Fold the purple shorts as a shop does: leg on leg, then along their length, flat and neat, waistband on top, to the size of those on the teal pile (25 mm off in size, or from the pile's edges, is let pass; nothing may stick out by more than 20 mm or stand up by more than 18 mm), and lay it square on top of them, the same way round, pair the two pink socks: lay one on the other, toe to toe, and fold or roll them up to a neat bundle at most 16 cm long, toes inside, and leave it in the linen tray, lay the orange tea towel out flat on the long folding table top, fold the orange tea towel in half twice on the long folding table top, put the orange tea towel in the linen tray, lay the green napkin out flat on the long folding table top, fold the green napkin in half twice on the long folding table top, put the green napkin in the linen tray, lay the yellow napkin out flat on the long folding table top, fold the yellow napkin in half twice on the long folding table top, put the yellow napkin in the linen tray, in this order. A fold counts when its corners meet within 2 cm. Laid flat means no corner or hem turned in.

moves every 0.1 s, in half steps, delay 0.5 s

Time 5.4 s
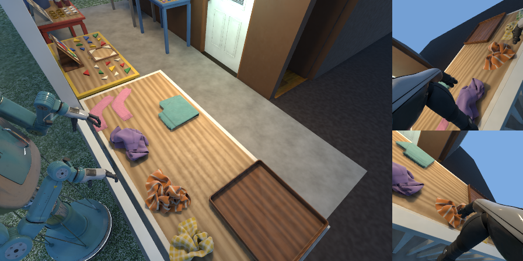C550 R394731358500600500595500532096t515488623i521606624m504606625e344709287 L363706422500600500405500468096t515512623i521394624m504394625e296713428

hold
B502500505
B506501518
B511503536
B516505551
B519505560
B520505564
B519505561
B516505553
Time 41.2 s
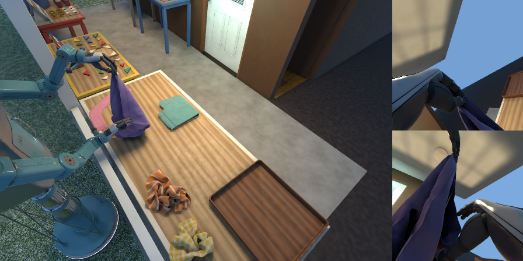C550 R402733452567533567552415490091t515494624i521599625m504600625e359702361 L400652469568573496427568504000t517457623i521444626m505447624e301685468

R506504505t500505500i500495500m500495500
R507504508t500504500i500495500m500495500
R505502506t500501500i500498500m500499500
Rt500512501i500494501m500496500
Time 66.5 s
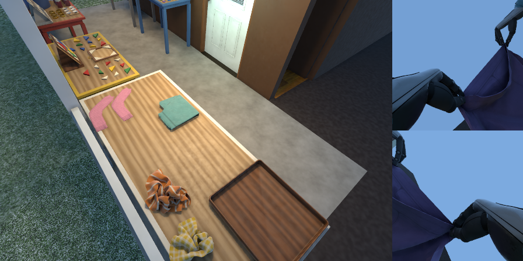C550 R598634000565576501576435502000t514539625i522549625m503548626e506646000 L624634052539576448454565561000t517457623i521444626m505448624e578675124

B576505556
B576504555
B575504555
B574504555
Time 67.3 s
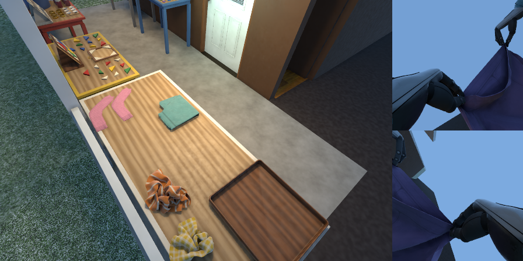C550 R684634007561576522572436527000t514539625i522549625m503548626e612646000 L683634090554576464436565542000t517457623i521444626m505448624e615675142

B568504550
B566503549
B564503547
B562503546
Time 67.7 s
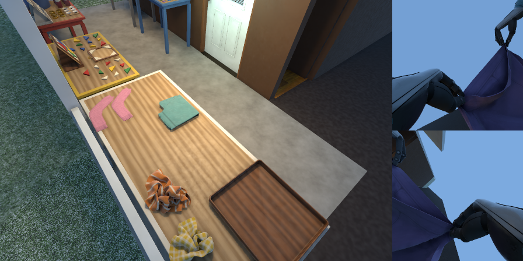C550 R720634033556576532566436538000t514539625i522549625m503548626e661646000 L706634115559576473430565531000t517457623i521444626m505447624e630675155

B559503544
B557502542
B554502540
B551502538
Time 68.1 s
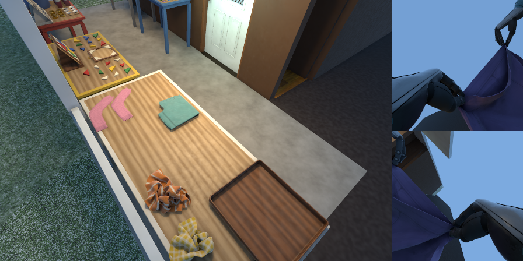C550 R750634063551576540560436548000t514539625i522549625m503548626e704646000 L723634141562576482426565520000t517457623i521444626m505447625e642675169

B548502535
B546502533
B542502531
B538501529
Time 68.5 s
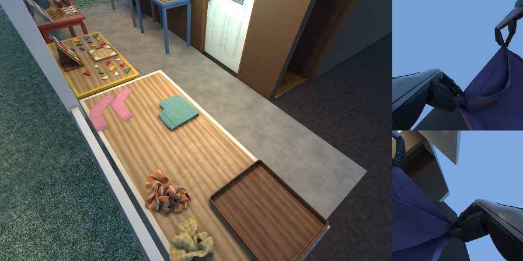C550 R772634091545576546553436555000t515539625i522549625m503548626e738646000 L735634165564576491424565511000t517457623i521444626m505447625e651675182

B535501526
B532501523
B528500520
B523500517
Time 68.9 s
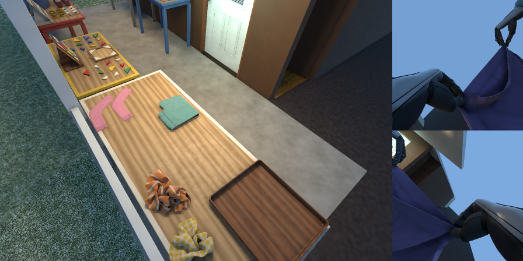C550 R787634117540576551546435561000t515539625i522549625m503548626e762646014 L742634186564576498424565503000t517457623i521444626m505447625e657675193

B520500515
B516500512
B512500509
B508501506
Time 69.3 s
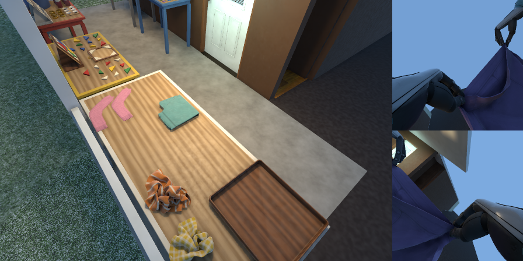C550 R796634135536576554542435564000t515539625i522549625m503548626e778646030 L746634202564576503424565497000t517457623i521444626m505447625e660675201

hold
B502500501
B503499502
B507498504
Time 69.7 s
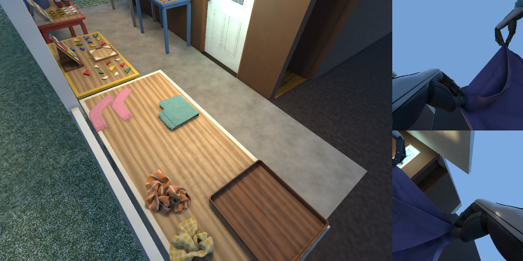C550 R800634146534576555539435566000t515539625i522549625m503548626e786646039 L747634210564576505424564493000t517457623i521444626m505447625e661675206

B511496507
B515496509
B518495511
B521494514
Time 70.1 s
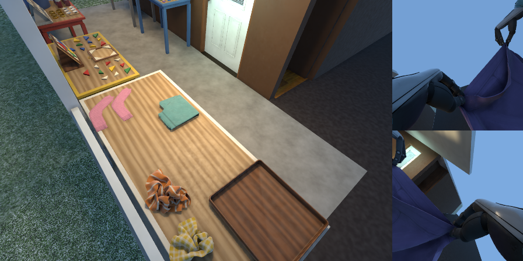C550 R800634148533576555538435566000t515539625i522549625m503548626e788646041 L747634212564576506424565493000t517457623i521444626m505447625e662675207

B524493516
B527493518
B530492519
B533491522
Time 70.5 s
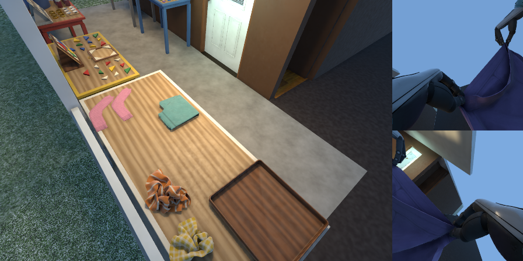C550 R804634153532576556537435567000t515539625i522549625m503548626e795646047 L750634215564576507424565491000t517457623i521444626m505447625e664675209

B537490524
B540489526
B543488527
B545488529
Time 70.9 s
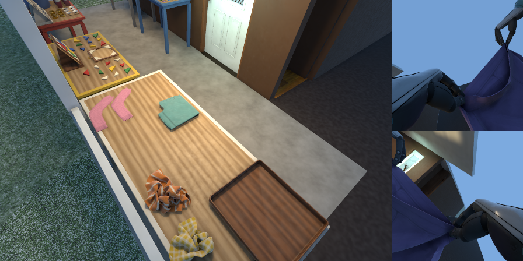C550 R811634165529576558533435569000t515539625i522549625m503548626e808646058 L754634224564576511425565487000t517457623i521444626m505447625e669675214

B548488531
B551487533
B553486535
B555486536
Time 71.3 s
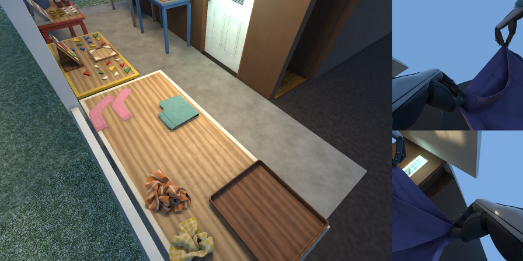C550 R821634182525576560528435571000t515539625i522549625m503548626e826646077 L759634237563576515426565482000t517457623i521444626m505447625e676675221

B558485537
B560485539
B562484540
B564484541
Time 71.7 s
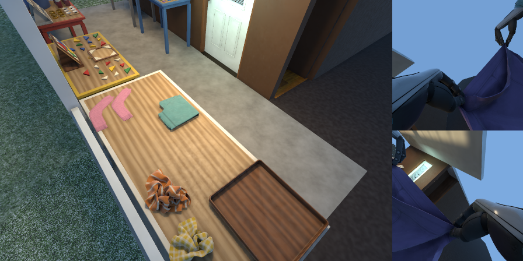C550 R831634206519576562521435573000t515539625i522549625m503548626e847646103 L765634255561576521428565475000t517457623i521444626m505447625e683675231

B566483542
B567483543
B568483544
B570483545
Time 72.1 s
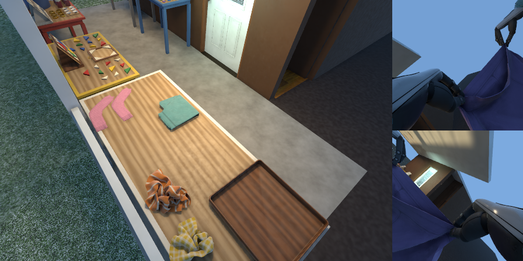C550 R841634236511576564513435575000t515539625i522549625m503548626e869646136 L769634277558576528431565466000t517457623i521444626m505447625e691675243

B571483546
B572482546
B572482547
B573482547
